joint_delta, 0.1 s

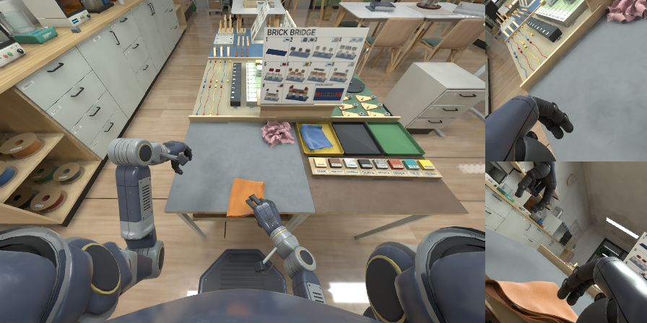R joints 15 -47 -15 110 102 -31 -123, 323 -37 36, 60 33 -73, 64 36 68, 39, tips 15 17 125, 23 71 125, 6 72 125, -10 40 66, -22 39 60. L joints 38 20 -32 119 20 -98 -6, 448 221 143, 0 0 -100, -98 20 0, 50, tips 15 -14 125, 24 -79 125, 6 -80 125, -10 -40 66, -21 -39 60. Torso joints 532. Base. Head 0 54. Camera 104 1 644, 58 0 -81, 0 -100 0

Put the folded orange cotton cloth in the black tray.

R501498505498505493496491t500505500i500496500m500495500r500500500l500500500 L500500500500500500500501t500500500i500500500m500500500r500500500l500500500 B500500500
